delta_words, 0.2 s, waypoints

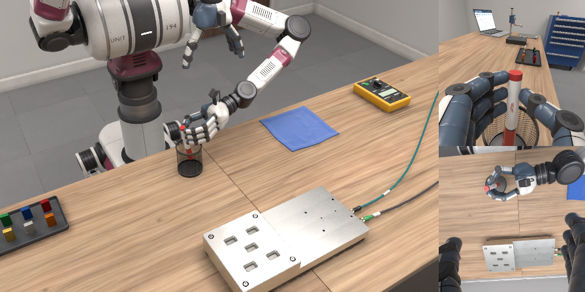R -23 511 1014, 0 100 0, 86 0 51, 126, tips 0 -75 145, 23 74 147, 0 74 147, -23 74 147. L -103 770 1026, -75 17 -64, -65 0 76, 11, tips 0 17 144, 23 -12 146, 0 -12 146, -23 -12 146. Camera 920, -1 62 78, 100 1 0

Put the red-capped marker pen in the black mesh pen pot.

L right 1 down 13 away 1 tipaway 0 close 11t500485494i500507497m500508497r500507497
